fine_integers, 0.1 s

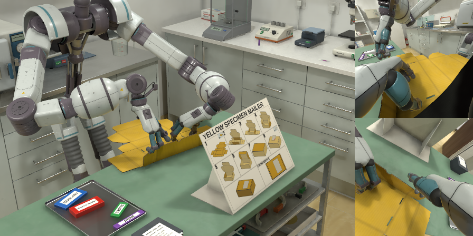R 621 -147 968, -35 1 -94, 92 -19 -34, 0, tips 83 118 99, 33 101 130, 6 105 137. L 634 66 921, -41 4 -91, 24 97 -7, 68, tips 21 -14 154, 30 -102 155, 6 -102 155. Base. Camera 1962 -1328 1905, -63 65 -42, 72 69 -2
62089,-14668,96751,-22300,-18256,3829,0,8347,11801,9854,3326,10051,12951,641,10501,13732,63439,6556,92093,-3499,-26937,254,6756,2100,-1428,15350,3004,-10200,15478,568,-10247,15455,0,0,0

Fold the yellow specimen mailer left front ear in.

62068,-14664,96737,-22292,-18248,3822,0,8311,11756,9890,3322,10044,12955,638,10507,13726,63644,6535,91647,-3386,-26286,159,8343,2100,-528,15350,3004,-11100,15478,568,-11047,15455,-8,-22,0
